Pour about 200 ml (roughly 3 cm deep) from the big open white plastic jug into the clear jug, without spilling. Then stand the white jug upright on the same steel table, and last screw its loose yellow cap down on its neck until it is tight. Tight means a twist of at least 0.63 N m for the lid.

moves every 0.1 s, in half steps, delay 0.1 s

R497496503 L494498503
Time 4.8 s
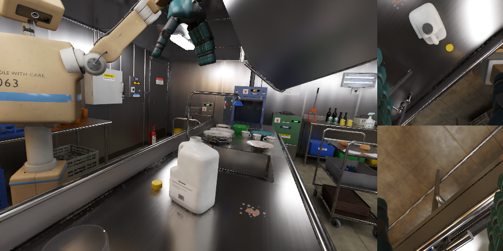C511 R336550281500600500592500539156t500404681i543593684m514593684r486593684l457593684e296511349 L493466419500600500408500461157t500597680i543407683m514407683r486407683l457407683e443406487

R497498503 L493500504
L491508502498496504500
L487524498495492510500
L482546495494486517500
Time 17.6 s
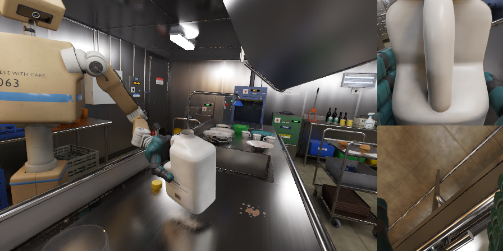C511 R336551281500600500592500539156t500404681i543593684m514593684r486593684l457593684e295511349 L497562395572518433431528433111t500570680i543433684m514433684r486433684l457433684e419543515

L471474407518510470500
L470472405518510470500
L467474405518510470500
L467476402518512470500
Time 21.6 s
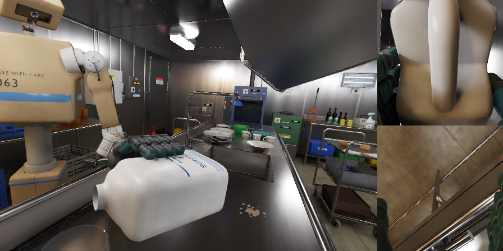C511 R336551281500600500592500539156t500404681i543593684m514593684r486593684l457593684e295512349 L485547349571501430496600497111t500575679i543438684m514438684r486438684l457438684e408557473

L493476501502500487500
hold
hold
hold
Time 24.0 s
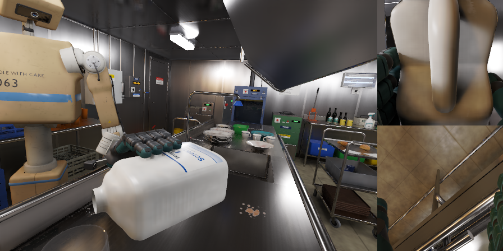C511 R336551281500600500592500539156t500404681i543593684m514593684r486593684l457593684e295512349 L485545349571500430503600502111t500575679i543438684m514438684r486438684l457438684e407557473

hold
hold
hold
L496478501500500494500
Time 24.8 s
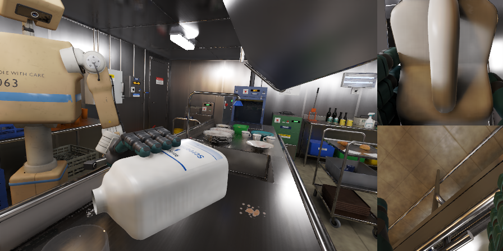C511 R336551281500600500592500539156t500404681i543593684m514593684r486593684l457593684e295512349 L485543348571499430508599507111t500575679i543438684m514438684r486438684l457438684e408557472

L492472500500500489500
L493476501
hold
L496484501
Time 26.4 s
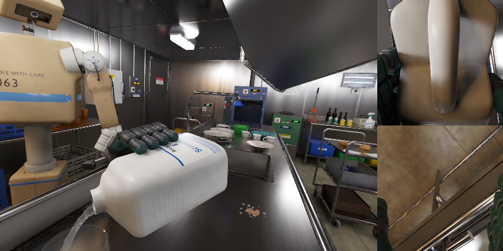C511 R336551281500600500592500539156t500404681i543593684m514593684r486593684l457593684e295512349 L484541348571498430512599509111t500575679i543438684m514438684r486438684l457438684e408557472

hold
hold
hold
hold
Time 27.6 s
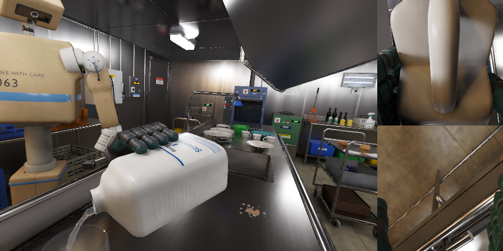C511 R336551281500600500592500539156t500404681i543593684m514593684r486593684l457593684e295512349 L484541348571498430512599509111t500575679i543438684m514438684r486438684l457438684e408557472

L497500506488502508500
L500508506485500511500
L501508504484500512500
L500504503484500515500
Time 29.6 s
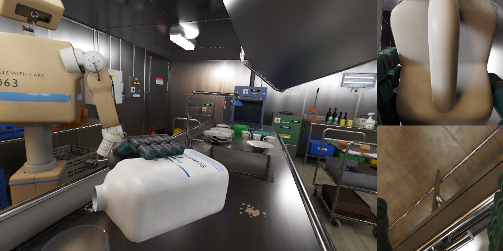C511 R336551281500600500592500539156t500404681i543593684m514593684r486593684l457593684e295512349 L485547349571501429494600496111t500575679i543438684m514438684r486438684l457438684e408557473

hold
hold
hold
hold
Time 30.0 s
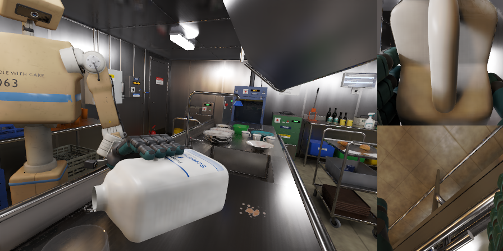C511 R336551281500600500592500539156t500404681i543593684m514593684r486593684l457593684e295512349 L485547349571501429494600496111t500575679i543438684m514438684r486438684l457438684e408557473

hold
hold
hold
hold
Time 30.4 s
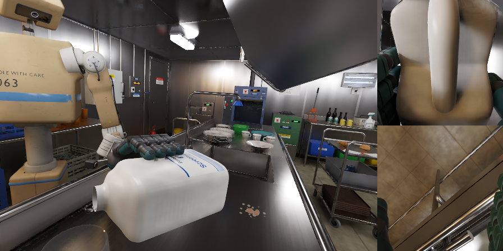C511 R336551281500600500592500539156t500404681i543593684m514593684r486593684l457593684e295512349 L485547349571501429494600496111t500575679i543438684m514438684r486438684l457438684e408557473

hold
hold
hold
hold
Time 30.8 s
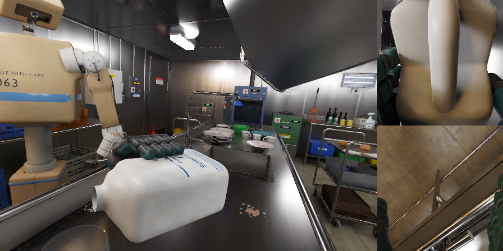C511 R336551281500600500592500539156t500404681i543593684m514593684r486593684l457593684e295512349 L485547349571501429494600496111t500575679i543438684m514438684r486438684l457438684e408557473

hold
hold
hold
hold
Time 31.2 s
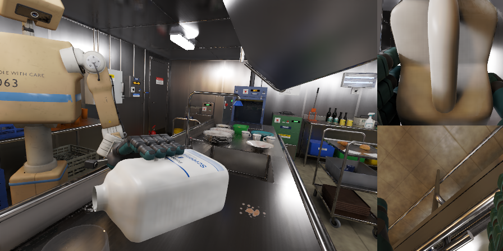C511 R336551281500600500592500539156t500404681i543593684m514593684r486593684l457593684e295512349 L485547349571501429494600496111t500575679i543438684m514438684r486438684l457438684e408557473

hold
hold
hold
hold
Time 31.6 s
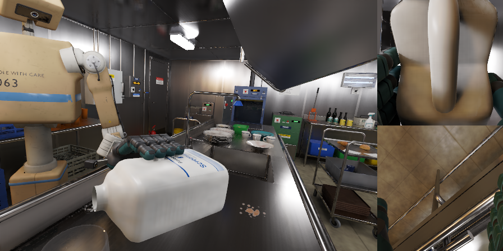C511 R336551281500600500592500539156t500404681i543593684m514593684r486593684l457593684e295512349 L485547349571501429494600496111t500575679i543438684m514438684r486438684l457438684e408557473

hold
hold
hold
hold
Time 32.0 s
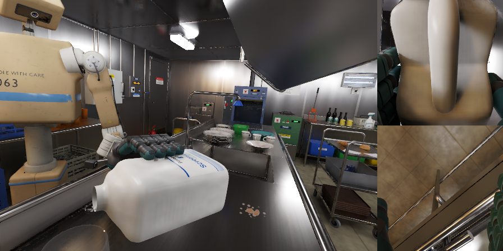C511 R336551281500600500592500539156t500404681i543593684m514593684r486593684l457593684e295512349 L485547349571501429494600496111t500575679i543438684m514438684r486438684l457438684e408557473

hold
L497492503493500504500
L498500504487500512500
L497506506479500519500
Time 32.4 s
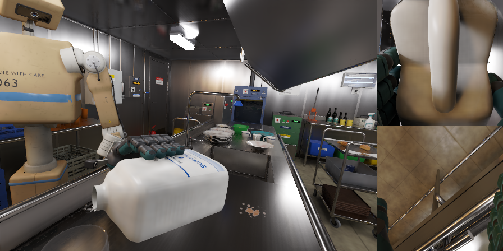C511 R336551281500600500592500539156t500404681i543593684m514593684r486593684l457593684e295512349 L485548349571502429490599493111t500575679i543438684m514438684r486438684l457438684e408557473

L496506504477500522500
L496504501476500525500
L493502498476500525500
L490496498476500525500
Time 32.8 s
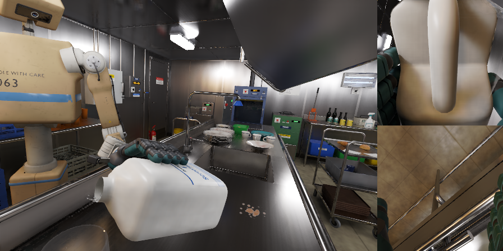C511 R336551281500600500592500539156t500404681i543593684m514593684r486593684l457593684e295512349 L486553349570505429471593478111t500575679i543438684m514438684r486438684l457438684e407557473

L489492500476500525500
L493490504475500523500
L500494511475500523500
L515496525477498522500
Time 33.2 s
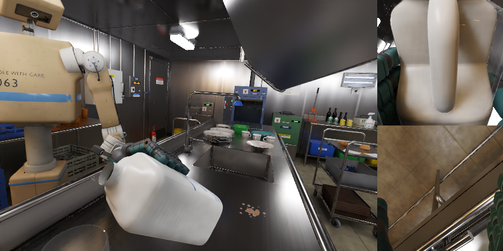C511 R336551281500600500592500539156t500404681i543593684m514593684r486593684l457593684e295512349 L485555349569508428449577461111t500575679i543438684m514438684r486438684l457438684e408557475

L530498541477496522500
L542500560475494520500
L549502574474494522500
L552500577475494520500
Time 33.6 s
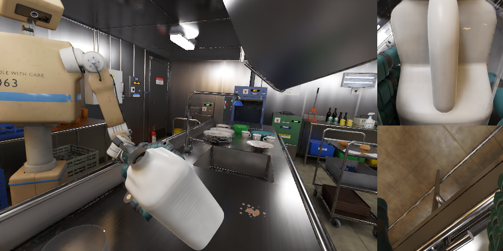C511 R336551281500600500592500539156t500404681i543593684m514593684r486593684l457593684e295512349 L492558359570510429438559448111t500574679i543438684m514438684r486438684l457438684e416554486

L551500576475492520500
L552498574474492522500
L551500573474492522500
L554500573474492522500
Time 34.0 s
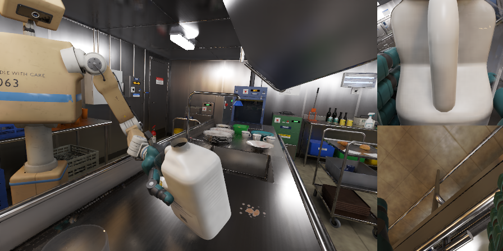C511 R336551281500600500592500539156t500404681i543593684m514593684r486593684l457593684e295511349 L506561377571511430431531435111t500574679i543437684m514437684r486437684l457437684e426546500

L552502571477492522500
L548506570478492520500
L543510564478492518500
L531518551482492513500
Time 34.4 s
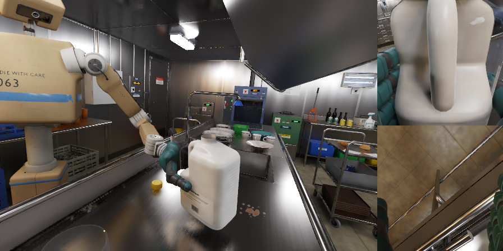C511 R336551281500600500592500539156t500404681i543593684m514593684r486593684l457593684e295511349 L516564390571513431430510429111t500573679i543436684m514436684r486436684l457436684e433538510

L520520533488494508500
L508520514
L501520504
L496516501
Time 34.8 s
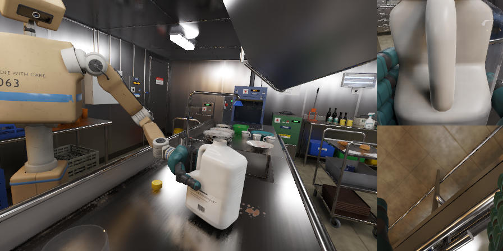C511 R336551281500600500592500539156t500404681i543593684m514593684r486593684l457593684e295511349 L521571395572514432432501427111t500572679i543435684m514435684r486435684l457435684e432538510

L494510503
L493500501
hold
hold
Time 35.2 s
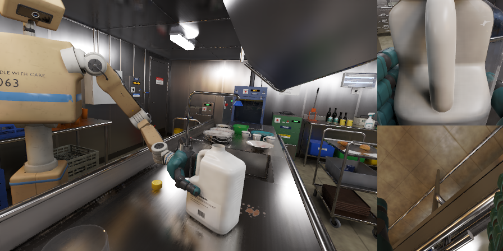C511 R335550281500600500592500539156t500404681i543593684m514593684r486593684l457593684e295511349 L521574396573512433432501427111t500572679i543435684m514435684r486435684l457435684e430540508

L499494501
L499500501500500506500t500474501i500510500m500510500r500510500l500510500
Lt500491501i500503500m500503500r500503500l500503500
Lt500501500i500499500m500499500r500499500l500499500
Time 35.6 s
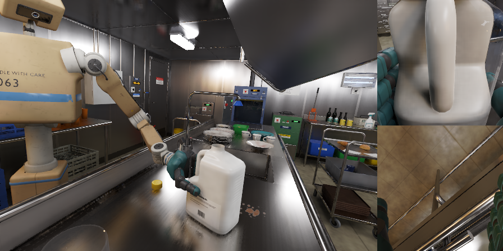C511 R335551281500600500592500539156t500404681i543593684m514593684r486593684l457593684e296511349 L521574395573513433432501427112t500572679i543435684m514435684r486435684l457435684e431540508

Lt500502500i500499500m500499500r500499500l500499500
Lt500502500i500499500m500499500r500499500l500499500
Lt500502500i500498500m500498500r500498500l500498500
Lt500505500i500495500m500495500r500495500l500495500
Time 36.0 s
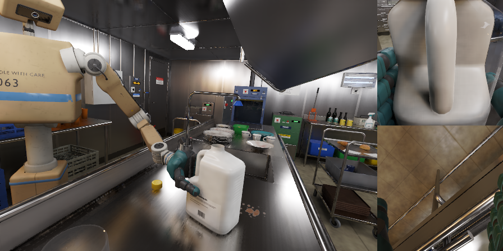C511 R336551281500600500592500539156t500404681i543593684m514593684r486593684l457593684e296511349 L521574395573513433432500427116t500574679i543433684m514433684r486433684l457433684e431540508

L498500504500500500500t500510500i500489500m500489500r500489500l500489500
Lt500513501i500488500m500487500r500488500l500488500
Lt500516501i500488501m500487501r500488501l500488501
Lt500512502i500489501m500489501r500489501l500489501
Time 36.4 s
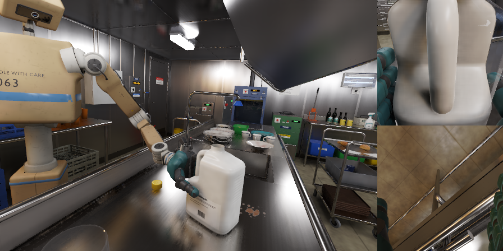C511 R336551281500600500592500539156t500404681i543593684m514593684r486593684l457593684e296511349 L521575395573513433432500427137t500584680i543421684m514421684r486421684l457421684e431540508

hold
Lt500505500i500492500m500492500r500492500l500492500
Li500494499m500494499r500494499l500494499
hold
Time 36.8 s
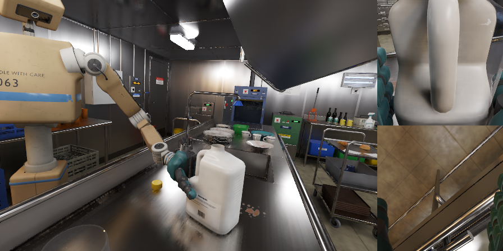C511 R336551281500600500592500539156t500404681i543593684m514593684r486593684l457593684e296511349 L521575395573513433432500427157t500595681i543410684m514410684r486410684l457410684e431540508

Li500498499m500498499r500498499l500498499
L496496504
L487494512
L475492523
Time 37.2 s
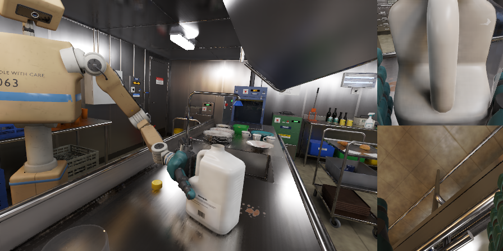C511 R336551281500600500592500539156t500404681i543593684m514593684r486593684l457593684e296511349 L520575396573513433432500427157t500597680i543407683m514407683r486407683l457407683e430540509

L462486535
L452480542
L443476550500502500500
L438474557501504501500
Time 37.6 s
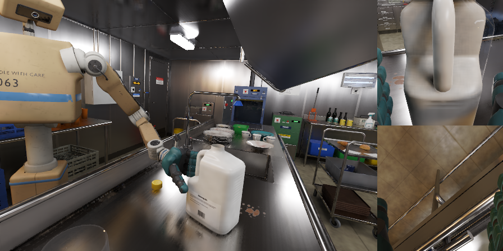C511 R335551281500600500592500539156t500404681i543593684m514593684r486593684l457593684e296511349 L512572404573514433432500427157t500597680i543407683m514407683r486407683l457407683e426536520

L444472560504508502500
L454472559507512505500
L467476558511518509500
L474480554515522510500
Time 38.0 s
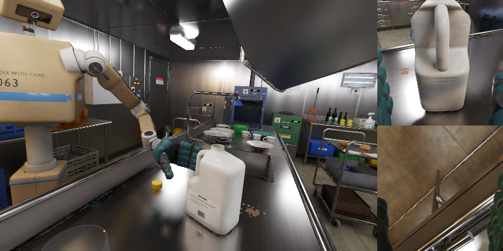C511 R335551281500600500592500539156t500404681i543593684m514593684r486593684l457593684e296511349 L501567416568520429428500431157t500597680i543407683m514407683r486407683l457407683e428520537

L474486546518524513500
L469494537518524516500
L461500531518522516500
L457504527518518516500t500497500i500503500m500503500r500503500l500503500
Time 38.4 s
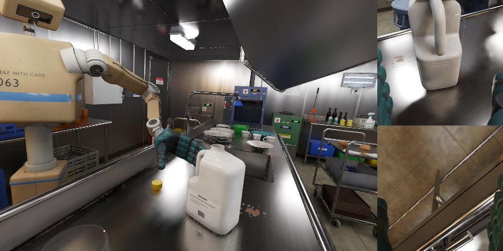C511 R336551281500600500592500539156t500404681i543593684m514593684r486593684l457593684e296511349 L495566425552536422417500445157t500596680i543407683m514407683r486407683l457407683e441492542

L461506523516514515500t500492500i500509500m500509500r500509500l500509500
L471506519514512512500t500488500i500512500m500512500r500512500l500512500
L484502512507508507500t500489499i500512500m500512500r500512500l500512500
L494498505t500490499i500512500m500512500r500512500l500512500
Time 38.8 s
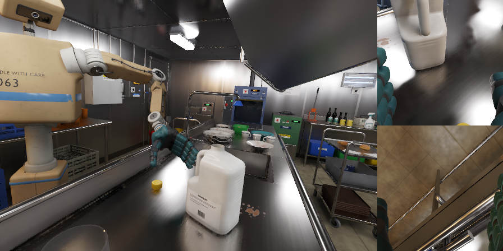C511 R335551281500600500592500539156t500404681i543593684m514593684r486593684l457593684e296511349 L487569429539549422412496453145t500588681i543417684m514417684r486417684l457417684e447478540

Lt500490499i500512500m500512500r500512500l500512500
L499494501501500499500t500489500i500511500m500511500r500511500l500511500
Lt500489500i500511500m500511500r500511500l500511500
L497494503500500500500t500489500i500512500m500512500r500512500l500512500
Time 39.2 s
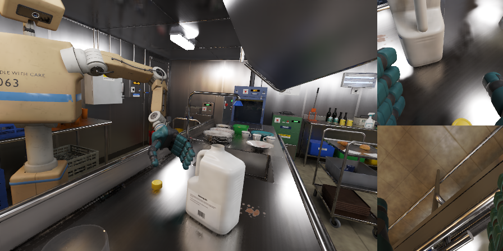C511 R336551281500600500592500539156t500404681i543593684m514593684r486593684l457593684e296511349 L487569429539550423412496453119t500576681i543431684m514431684r486431684l457431684e447478539

Lt500489500i500511500m500511500r500511500l500511500
Lt500489500i500505500m500505500r500505500l500505500
Lt500495500i500499500m500499500r500499500l500499500
L499496501t500493500i500503500m500503500r500503500l500503500
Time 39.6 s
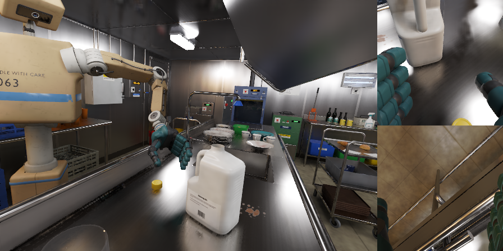C511 R336551281500600500592500539156t500404681i543593684m514593684r486593684l457593684e296511349 L487569429539550422412496453098t500565681i543441684m514441684r486441684l457441684e447478539

L496496498500502503500t500498500i500502500m500502500r500502500l500502500
L492498491501504504500t500497500i500501500m500501500r500501500l500501500
L489500485500508506500t500486500i500505500m500505500r500505500l500505500
L485500478500512508500t500498500i500501500m500501500r500501500l500501500
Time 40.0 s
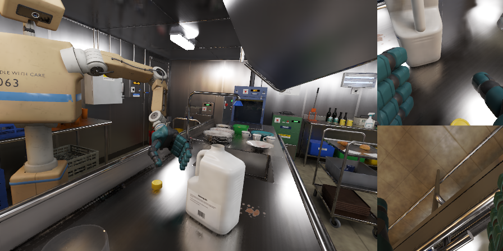C511 R336551281500600500592500539156t500404681i543593684m514593684r486593684l457593684e296511349 L486570427535551421410493456091t500560681i543443684m514443684r486443684l457443684e447480539

L483502475502514511500t500494500i500503500m500503500r500503500l500503500
L480502472505516514500t500503500i500499500m500499500r500499500l500499500
L476504471508520517500
L474504472509520519500
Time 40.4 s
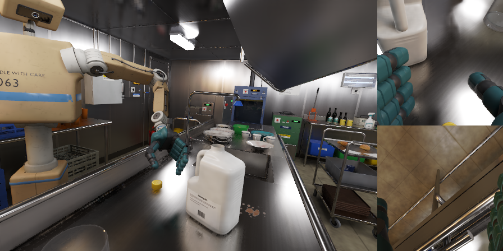C511 R336551281500600500592500539156t500404681i543593684m514593684r486593684l457593684e296511349 L482571421522555420407486465087t500557681i543445684m514445684r486445684l457445684e450482536

L474504475512520519500
L475506482515522519500
L478506488519522521500
L479504492522520521500
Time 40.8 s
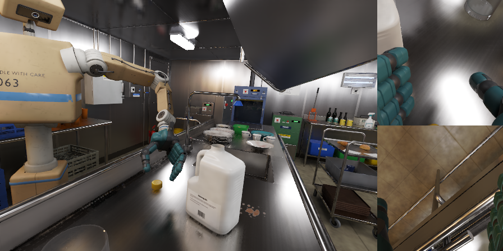C511 R336551281500600500592500539156t500404681i543593684m514593684r486593684l457593684e296511349 L476574415497566425406473480089t500559681i543444684m514444684r486444684l457444684e453485531

L485502498525518518500
L490498507529516517500
L494496514533514515500
L499492520533510513500
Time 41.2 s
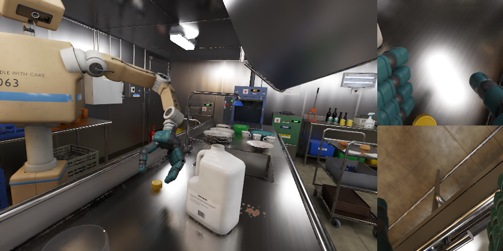C511 R336551281500600500592500539156t500404681i543593684m514593684r486593684l457593684e296511349 L474576416479579442408464484089t500559681i543444684m514444684r486444684l457444684e457488524

L505488526533508513500
L507484531535506511500
L511480533535504508500
L514476533535502506500
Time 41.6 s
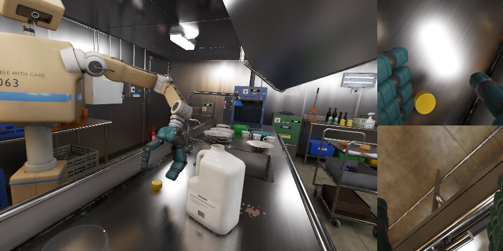C511 R336551281500600500592500539156t500404681i543593684m514593684r486593684l457593684e296511349 L475574421471588462410461479089t500559681i543444684m514444684r486444684l457444684e461489517

L514474536532502506500
L513472534531500504500
L513470532528498504500
L510470529524498502500
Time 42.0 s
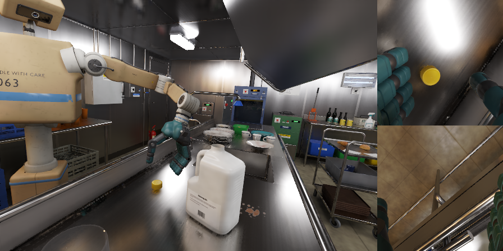C511 R336551281500600500592500539156t500404681i543593684m514593684r486593684l457593684e296511349 L479569428467593483412464470089t500559681i543444684m514444684r486444684l457444684e464489511

L509474527521498502500
L506476521517498501500
L504482516513498499500
L501486513508500500500
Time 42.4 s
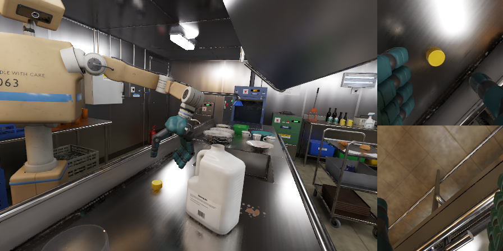C511 R336551281500600500592500539156t500404681i543593684m514593684r486593684l457593684e296511349 L482564433466594496413467463089t500559681i543444684m514444684r486444684l457444684e465489508

hold
L498494504
hold
hold
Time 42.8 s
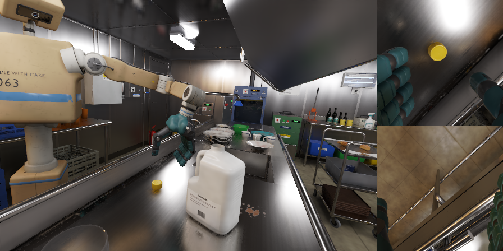C511 R336551281500600500592500539156t500404681i543593684m514593684r486593684l457593684e296511349 L482564434466594499413468462089t500559681i543444684m514444684r486444684l457444684e465490508

hold
hold
hold
L496500504
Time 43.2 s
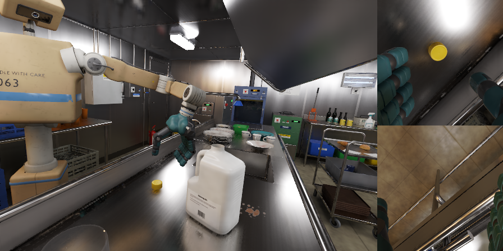C511 R336551281500600500592500539156t500404681i543593684m514593684r486593684l457593684e296511349 L482564434466594499413468463089t500559681i543444684m514444684r486444684l457444684e465490508

L496502504
hold
hold
hold
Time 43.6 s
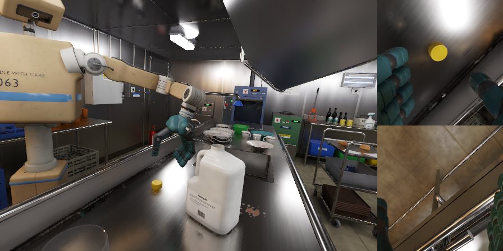C511 R336551281500600500592500539156t500404681i543593684m514593684r486593684l457593684e296511349 L482564435466594499413468463089t500559681i543444684m514444684r486444684l457444684e465490508

L490506504502492493500t500496500i500505500m500505500r500505500l500505500
L481518506503484489500
L474530505505476485500
L470538503505472479500i500501500m500501500r500501500l500501500
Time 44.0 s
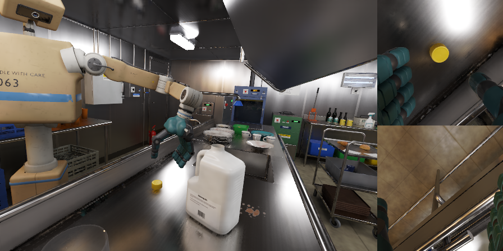C511 R336551281500600500592500539156t500404681i543593684m514593684r486593684l457593684e296511349 L480568435471596498415473455083t500557681i543448684m514448684r486448684l457448684e464490511

L469542502505472479500t500490499i500504500m500504500r500504500l500504500
L472542502505470479500t500499500i500501500m500501500r500501500l500501500
L470542503505470479500t500492499i500504499m500504499r500504499l500504499
L467544506504472480500t500502500i500499500m500499500r500499500l500499500
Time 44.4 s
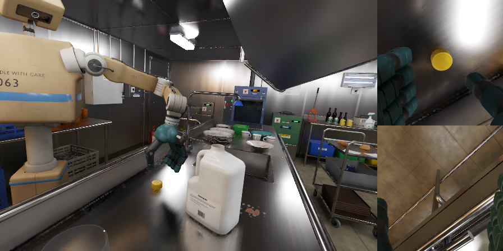C511 R335551281500600500592500539156t500404681i543593684m514593684r486593684l457593684e296511349 L475578435487599498424489436076t500552680i543450684m514450684r486450684l457450684e460498515

L472544505503474483500i500499500m500499500r500499500l500499500
L477544505503480486500
L486542502502488490500
L493540501502494496500
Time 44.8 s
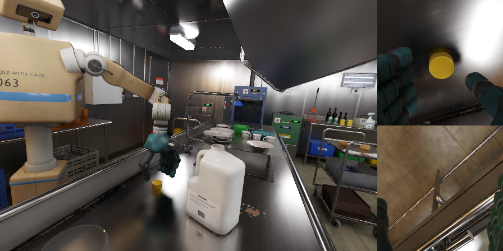C511 R335551281500600500592500539156t500404681i543593684m514593684r486593684l457593684e296511349 L470590435500600499436499423077t500553680i543450684m514450684r486450684l457450684e452513516

L496534501
L496524501
L496512504
hold
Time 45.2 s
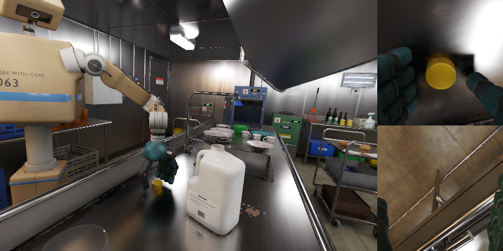C511 R336551281500600500592500539156t500404681i543593684m514593684r486593684l457593684e296511349 L469596435500600500437500423078t500553680i543450684m514450684r486450684l457450684e447520515

hold
Lt500497500i500503500m500503500r500503500l500503500
Lt500492500i500508500m500508500r500508500l500508500
Lt500488500i500512500m500512500r500512500l500512500
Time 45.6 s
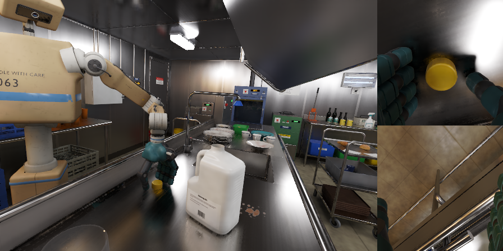C511 R335551281500600500592500539156t500404681i543593684m514593684r486593684l457593684e296511349 L469596436500600500437500423076t500553680i543451684m514451684r486451684l457451684e447520515

Lt500488500i500512500m500512500r500512500l500512500
Lt500488500i500512500m500512500r500512500l500512500
Lt500488500i500512500m500512500r500512500l500512500
Lt500488500i500512500m500512500r500512500l500512500
